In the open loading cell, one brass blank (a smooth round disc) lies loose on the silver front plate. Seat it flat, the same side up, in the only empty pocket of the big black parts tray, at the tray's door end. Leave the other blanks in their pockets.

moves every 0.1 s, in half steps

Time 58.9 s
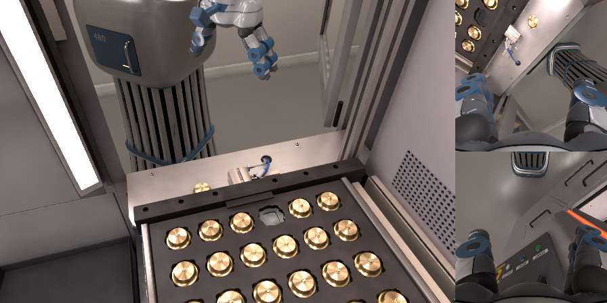C543 R389549412501600500587499451115t500428616i515570617m485570617e376462482 L499567380501600500413501549114t500572616i515429617m485429617e490462438

Li500501500m500501500
L500500500500504500500t500495500i500506500m500506500
L500500500500510500500t500488500i500512500m500512500
L499500499500516500500i500512500m500512500
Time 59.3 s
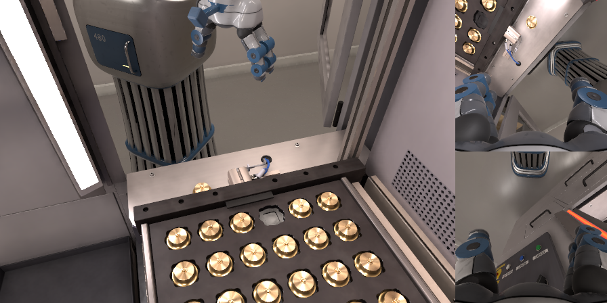C543 R389549412501600500587499451115t500428616i515570617m485570617e376462482 L499567379501600500416501554105t500565617i515437618m485437618e490462438

L497500497500518500500t500489499i500511499m500511499
L496500496500518500500t500490499i500511499m500511499
L496500493500520500500t500489500i500511500m500511500
L496502493500522500500t500488500i500512500m500512500
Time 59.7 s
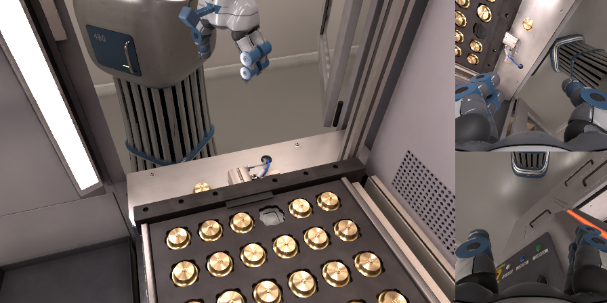C543 R389549412501600500587499451115t500428616i515570617m485570617e376462482 L498567378501600500425501566081t500553616i515449617m485449617e490462438

L493504493500524500500t500488500i500512500m500512500
L493504490500526500500t500488500i500512500m500512500
L493506490500526500500t500488500i500512500m500512500
L490508487500526500500t500497500i500502500m500502500
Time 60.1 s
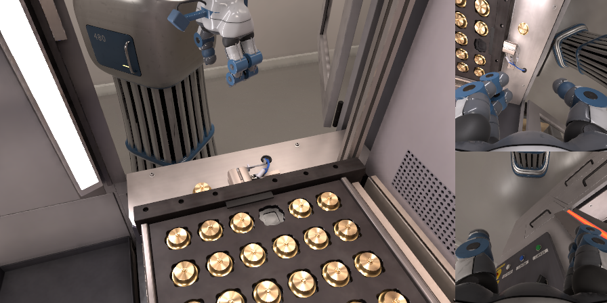C543 R389549412501600500587499451115t500428616i515570617m485570617e376462482 L496568376501600500439500580056t500540616i515462617m485462617e490464436

L489510486500528500500t500490498i500508499m500508499
L490510487500530500500t500496500i500504500m500504500
L490510487499530501500t500493499i500506499m500506499
L490512487499530501500t500487496i500512497m500512497
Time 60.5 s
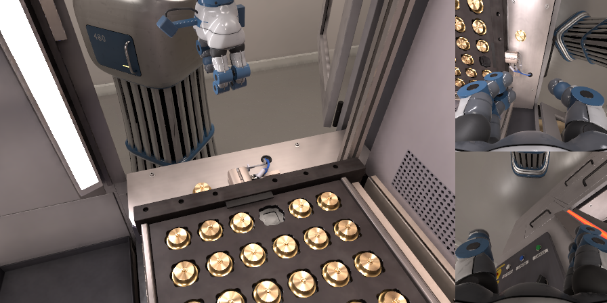C543 R389549412501600500587499451115t500428616i515570617m485570617e376462482 L494571373500600500459500591045t500535615i515466617m485466617e490466433

L489514486500530500500t500497500i500502500m500502500
L490516485500530500500t500502501i500498501m500498501
L490518485500532500500
L490518485500534500500
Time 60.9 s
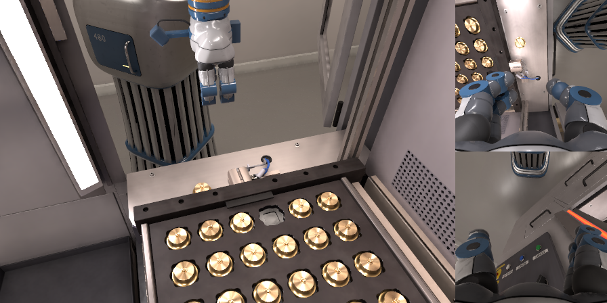C543 R389549412501600500587499451115t500428616i515570617m485570617e376462482 L491575370500600500483500599043t500533616i515467617m485467617e490469429

L487518485500534500500
L489520486499532499500
L487522485499532499500t500501500
L489524483500532500500
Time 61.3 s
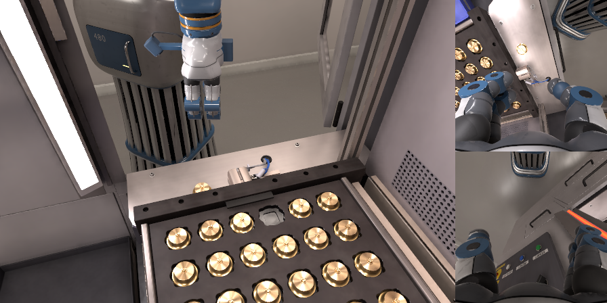C543 R389549412501600500587499451115t500428616i515570617m485570617e376462482 L489580367501600499509500600046t500535616i515466618m485466618e489473425

L489526486500534500500
L490526487499532501500
L490526487499532501500
L491526489500532500500
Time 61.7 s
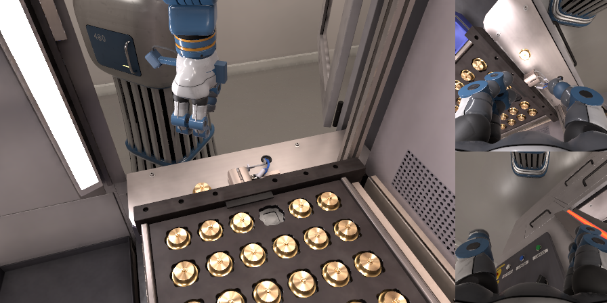C543 R389549412501600500587499451115t500428616i515570617m485570617e376462482 L487586364500600499534501594046t500535616i515466618m485466618e490479421

L490524490500532500500
L491526492500532500500
L493526490500530500500
L494526492500528500500
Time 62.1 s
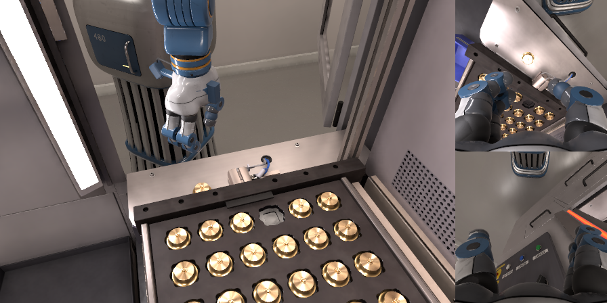C543 R389549412501600500587499451115t500428616i515570617m485570617e376462482 L485592362500600500555500583046t500535616i515466618m485466618e490484418

L493526493500528500500
L494524494500528500500
L497524494500528500500
L497522494499526501500
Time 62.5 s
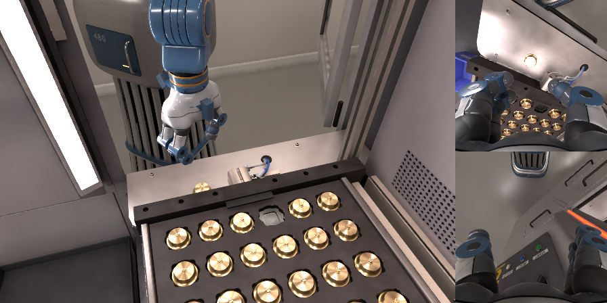C543 R389549412501600500587499451115t500428616i515570617m485570617e376462482 L484597360500600500572500569046t500535616i515466618m485466618e491489415

L497520497499524501500
L499518499499524499500
L499516499499524499500
L500514500500520500500
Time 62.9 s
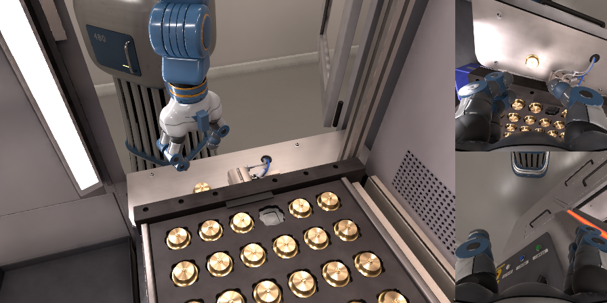C543 R389549412501600500587499451115t500428616i515570617m485570617e376462482 L484601360500600499583501555046t500535616i515466618m485466618e491492413

L501512501500518500500
R501498501 L501508501500518500500
L501506501500516500500
L501502501500510500500
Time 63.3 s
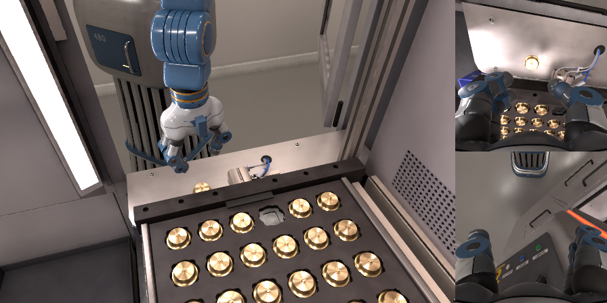C543 R389549412501600500587499451115t500428616i515570617m485570617e376462482 L484603360500600499590500544046t500535616i515466618m485466618e492494413

L500500500500504500500
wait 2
Li500501500m500501500
L500502503t500499500
L500504503500498500500t500494499i500505499m500505499
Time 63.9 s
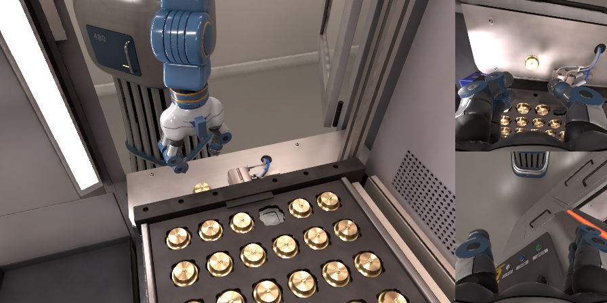C543 R389549412501600500587499451115t500428616i515570617m485570617e376462482 L484604360500600499590500544046t500535616i515466618m485466618e493494413

L500506503497496500500t500498500i500502500m500503500
L500508500496494499500t500496499i500504499m500504499
L501512501499492499500t500490496i500509497m500509497
L500518503499492499500t500498500i500502500m500502500
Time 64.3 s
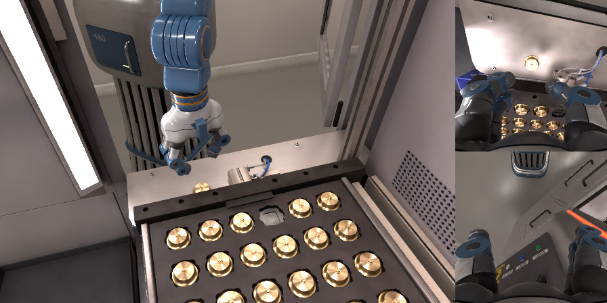C543 R389549412501600500587499451115t500428616i515570617m485570617e376462482 L484606360501600498588501548037t500531615i515471617m485471617e492494412

L501520501496492499500t500493498i500505498m500505498
L503520503496494499500t500504502i500497501m500497501
L503522503499496499500i500498501
L503524500
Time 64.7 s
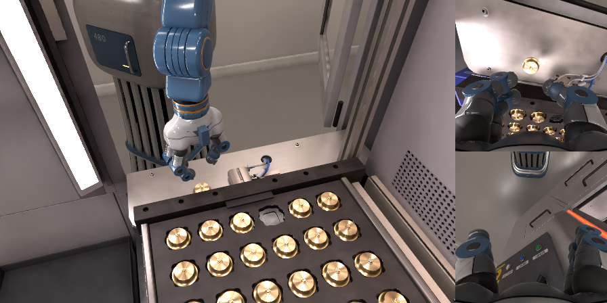C543 R389549412501600500587499451115t500428616i515570617m485570617e376462482 L484611360502600496586501552034t500529615i515472616m485472616e491497411

L501524499500498500500m500498501
L501526501
L501526501
L500524500
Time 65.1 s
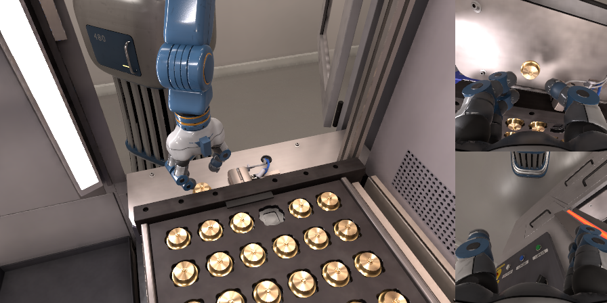C543 R389549412501600500587499451115t500428616i515570617m485570617e376462482 L485616360502600496585500552037t500531616i515471617m485471617e490501409

L500524500
L500524500
L500524500
L501522501
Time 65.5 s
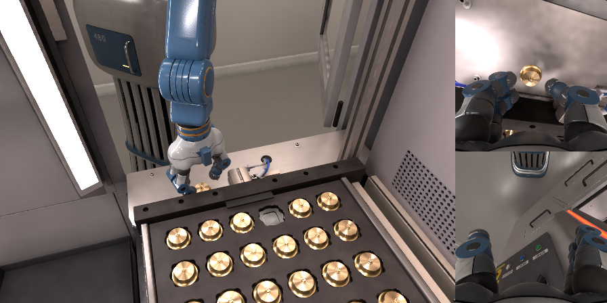C543 R389549412501600500587499451115t500428616i515570617m485570617e376462482 L485622360502600496585500552037t500531616i515471617m485470617e490506407

L501520501
L501516501
L501514501
L499512501
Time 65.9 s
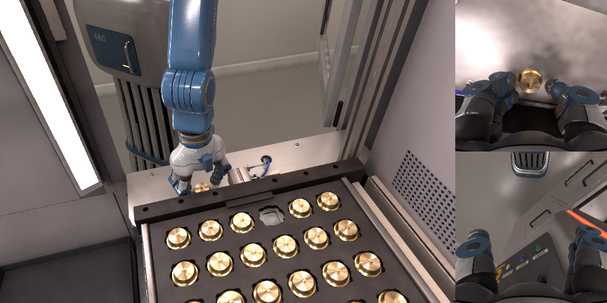C543 R389549412501600500587499451115t500428616i515570617m485570617e376462482 L485626360502600496585501552037t500531616i515471617m485470617e490509407

L499508501
L500504500
hold
hold
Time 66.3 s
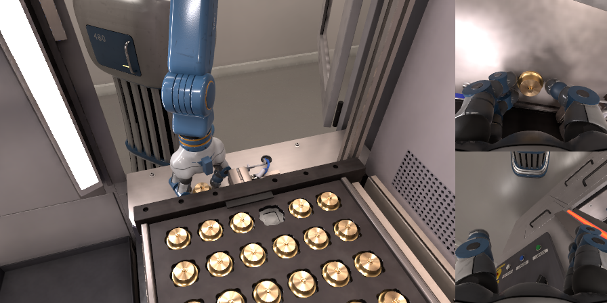C543 R389549412501600500587499451115t500428616i515570617m485570617e376462482 L485627360502600496585501552037t500531616i515471617m485470617e489510406

Lt500498500i500502500m500502500
Lt500495500i500504500m500505500
hold
Lt500495500i500504500m500505500
Lt500495500i500505500m500505500
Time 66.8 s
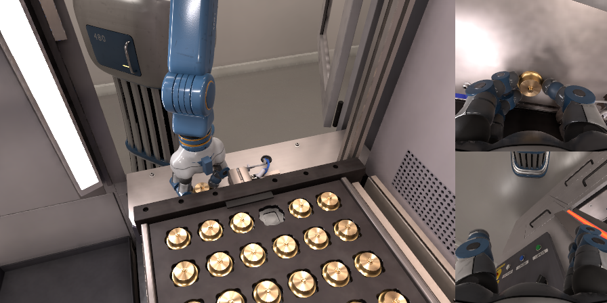C543 R389549412501600500587499451115t500428616i515570617m485570617e376462482 L485627360502600496585501552029t500526616i515475617m485475617e489510406

Lt500495500m500505500
Lt500499500i500505500m500505500
Lt500501500i500499500m500505500
Lt500497499i500502499m500502499
Lt500493497i500503498m500503498
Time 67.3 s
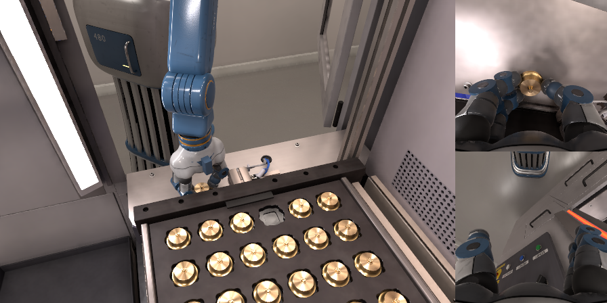C543 R389549412501600500587499451115t500428616i515570617m485570617e376462482 L485627360502600496585501552025t500525616i515477617m485478618e489510406

Lt500492497i500505498m500504497
Lt500494498i500504499m500504498
Li500505498m500505498
Lt500495498
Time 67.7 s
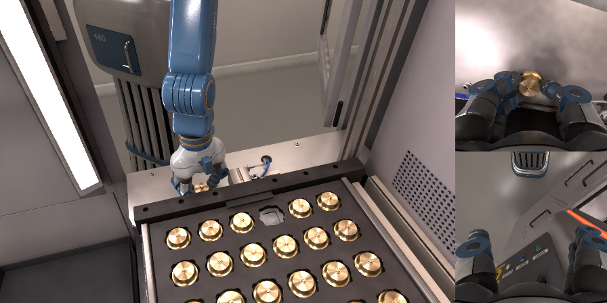C543 R389549412501600500587499451115t500428616i515570617m485570617e376462482 L485627360502600496585501552023t500523616i516477617m484477618e490510406

hold
Li499505498
L500498500
L500494500t500494498i499506498m501506497
L500490500t500494497
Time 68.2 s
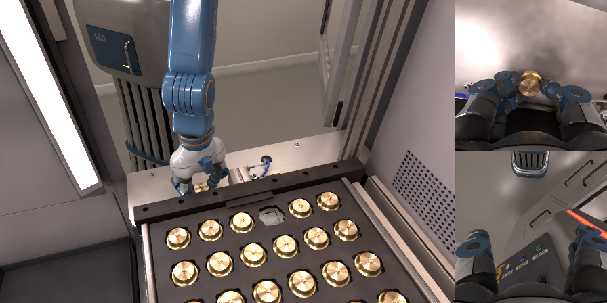C543 R389549412501600500587499451115t500428616i515570617m485570617e376462482 L485627360502600496585501552023t500523615i516477617m484477618e490510406

L500486500m501506497
L500480500t500494497
L500478500
L500474500m501507497
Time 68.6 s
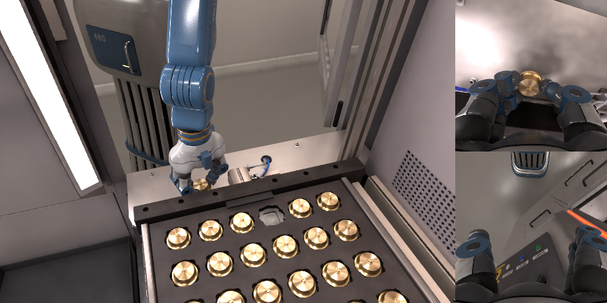C543 R389549412501600500587499451115t500428616i515570617m485570617e376462482 L485623360502600496585501552022t500522615i516477618m484477618e490507407

L499472501t500494497i499506497
L499472501
L499472501
L499474501
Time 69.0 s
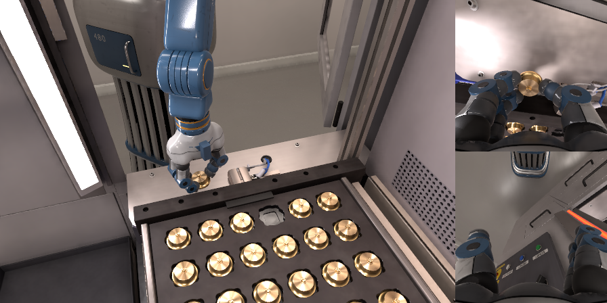C543 R389549412501600500587499451115t500428616i515570617m485570617e376462482 L484617360502600496585501552022t500522615i516477618m484477618e490502409

L501474501
L501476501
L500482500
L500490500
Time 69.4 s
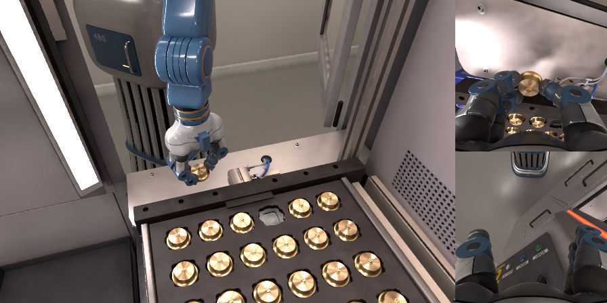C543 R389549412501600500587499451115t500428616i515570617m485570617e376462482 L484613360502600496585501552022t500522615i516477618m484477618e490498410

hold
hold
L501496501
L501492501
L501488501
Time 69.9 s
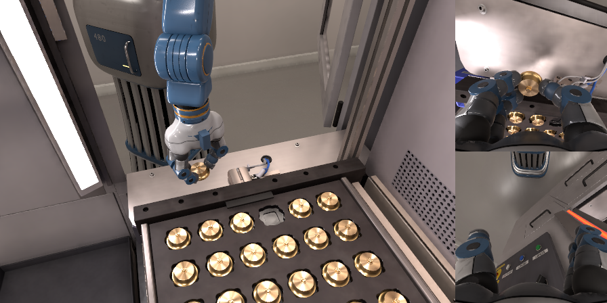C543 R389549412501600500587499451115t500428616i515570617m485570617e376462482 L485612360502600496585501552022t500522615i516477618m484477618e490498410

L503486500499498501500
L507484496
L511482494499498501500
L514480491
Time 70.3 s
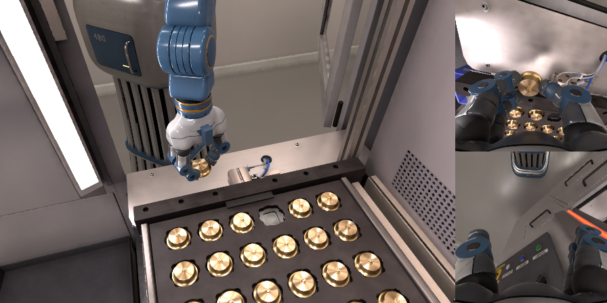C543 R389549412501600500587499451115t500428616i515570617m485570617e376462482 L486609359501600495584502553022t500522615i516477618m484477618e492496412

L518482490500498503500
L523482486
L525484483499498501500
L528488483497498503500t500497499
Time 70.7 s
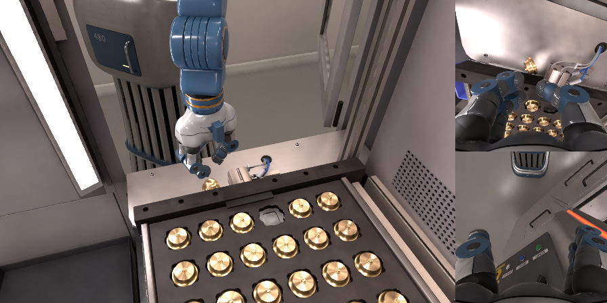C543 R389549412501600500587499451115t500428616i515570617m485570617e376462482 L491605356500600495584503555012t500517613i515482615m485482616e495496413

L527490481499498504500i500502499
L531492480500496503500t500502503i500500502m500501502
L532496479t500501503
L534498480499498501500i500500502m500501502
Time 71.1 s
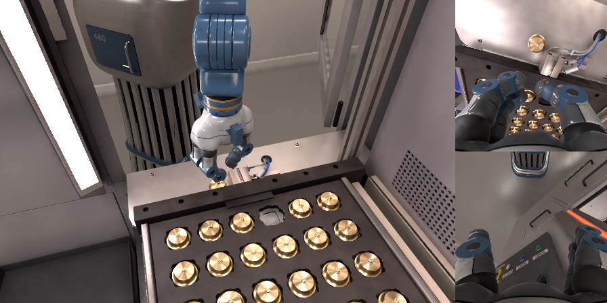C543 R389549412501600500587499451115t500428616i515570617m485570617e376462482 L497603351498600494582505556012t500518614i515483616m485484617e499499413

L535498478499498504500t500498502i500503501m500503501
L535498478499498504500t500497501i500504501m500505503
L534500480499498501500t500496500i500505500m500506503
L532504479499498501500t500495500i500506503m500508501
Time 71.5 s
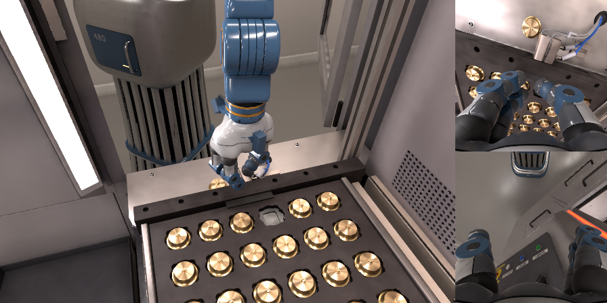C543 R389549412501600500587499451115t500428616i515570617m485570617e376462482 L505603347496600493581508557007t500516616i515485618m485486620e502504412

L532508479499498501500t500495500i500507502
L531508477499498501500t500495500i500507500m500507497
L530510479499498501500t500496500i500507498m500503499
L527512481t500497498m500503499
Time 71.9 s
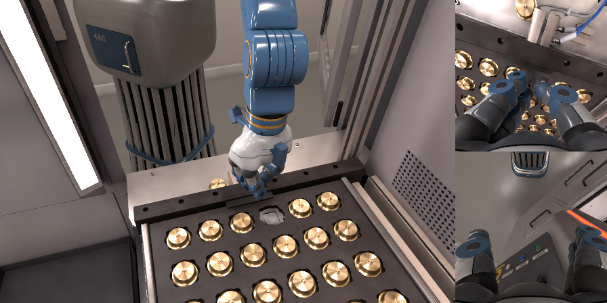C543 R389549412501600500587499451115t500428616i515570617m485570617e376462482 L512605342494600493580509559000t500510616i515491620m485493619e504512411

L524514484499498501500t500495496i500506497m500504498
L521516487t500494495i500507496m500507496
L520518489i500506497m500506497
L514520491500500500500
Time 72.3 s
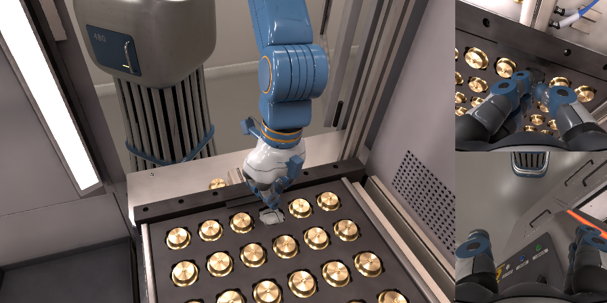C543 R389549412501600500587499451115t500428616i515570617m485570617e376462482 L517609338494599492580510559000t500507613i515495618m484496618e505521410

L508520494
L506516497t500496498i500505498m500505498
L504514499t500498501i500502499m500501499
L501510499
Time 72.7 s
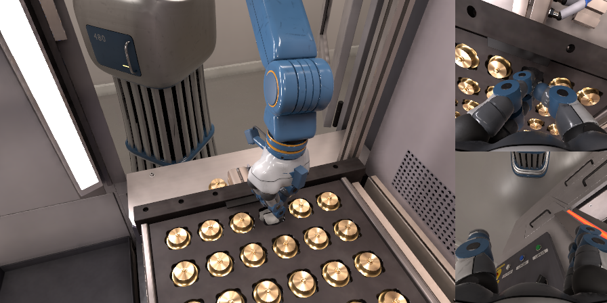C543 R389549412501600500587499451115t500428616i515570617m485570617e376462482 L518613337494599492580510559000t500507614i516496618m484496618e504528409

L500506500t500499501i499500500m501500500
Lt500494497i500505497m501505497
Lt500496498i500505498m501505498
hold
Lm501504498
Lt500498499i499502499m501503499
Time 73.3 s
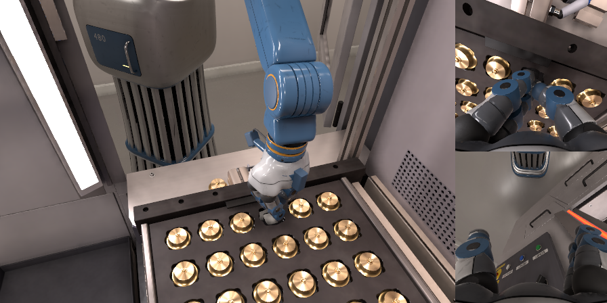C543 R389549412501600500587499451115t500428616i515570617m485570617e376462482 L518614337494599492580510559000t500506615i516496618m484495618e504529409

Lt500495497i499506497m501506497
L500496500500502500500t500499499i499502499m501502499
L500492500500504500500t500517504i499484505m501484505
L500488503500506500500t500537504i499464504m501464504
L499484504500510500500t500544502i499457500m501457500
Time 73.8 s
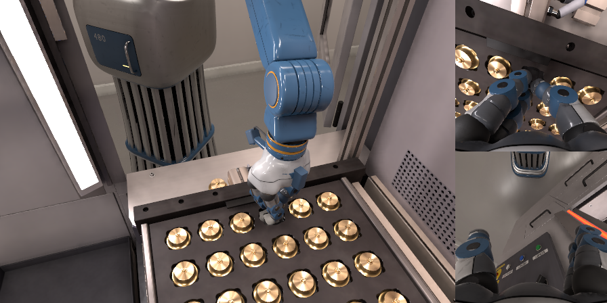C543 R389549412501600500587499451115t500428616i515570617m485570617e376462482 L518612337493600493582510557007t500516618i516487621m484487622e504527409

L499482504500514500500t500533499m500463497
L497482506500516500500t500521497m500475496
L496482507501518499500t500511497i500485496m500484496
L493480510501522499500
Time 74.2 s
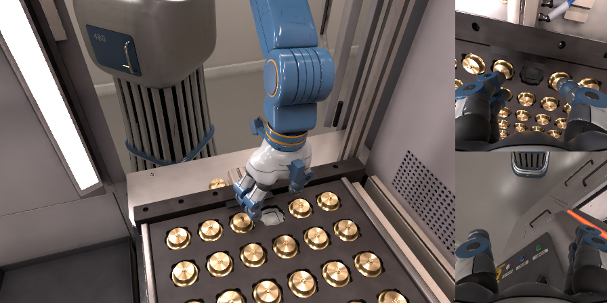C543 R389549412501600500587499451115t500428616i515570617m485570617e376462482 L518608338493600494588509547073t500549617i515454619m485454619e505523410

L489480511500524500500
L487480513500526500500
L486482517501528501500
L486484520501528501500
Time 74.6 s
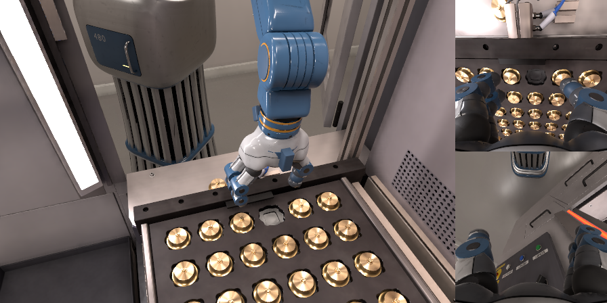C543 R389549412501600500587499451115t500428616i515570617m485570617e376462482 L515604341492600495596509528081t500553616i515449618m485449618e506516411

L483486520501530499500
L482486521501532499500
L480486523500534500500
L480490526500534500500
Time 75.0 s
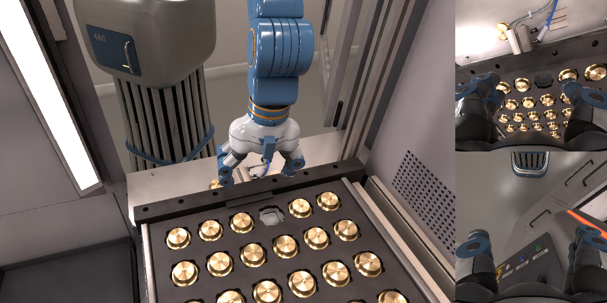C543 R389549412501600500587499451115t500428616i515570617m485570617e376462482 L511601346492600498600508504081t500553616i515449617m485449618e507509413

L480492526501534499500
L482492524501536499500
L480494523500536500500
L479496524500536500500
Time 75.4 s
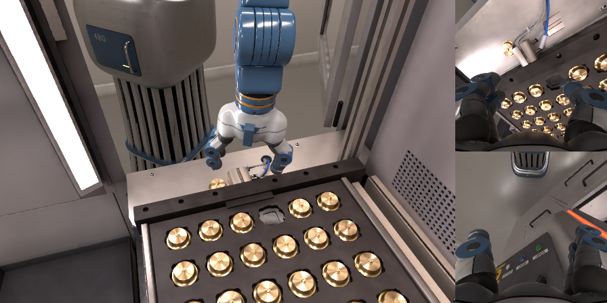C543 R389549412501600500587499451115t500428616i515570617m485570617e376462482 L508600350492600500598507480081t500553616i515449617m485449618e508503415

L478496526500536500500
L479498527501536499500
L480500526500536497500e507486510
L478500526500534500500
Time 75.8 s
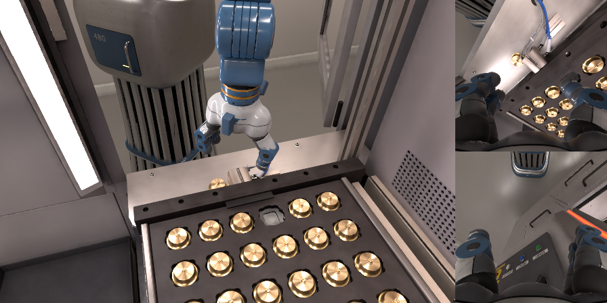C543 R389549412501600500587499451115t500428616i515570617m485570617e376462482 L502599356494600502586506450081t500553616i515449617m485449618e509499417

L480502526500534500500
L480504523500534500500
L480504523500532500500
L480504523500530500500
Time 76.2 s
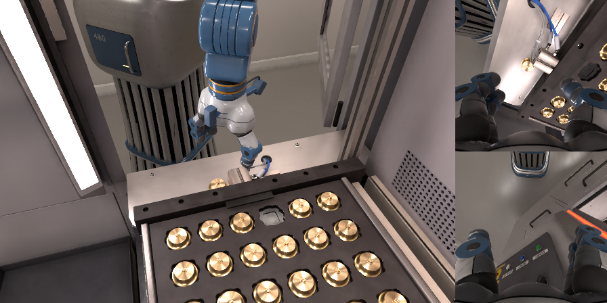C543 R389549412501600500587499451115t500428616i515570617m485570617e376462482 L498600361495600504571506429081t500553616i515449617m485449618e509497419

L480506523499530499500
L483510523499528499500
L486512520500526500500
L486512517501524499500
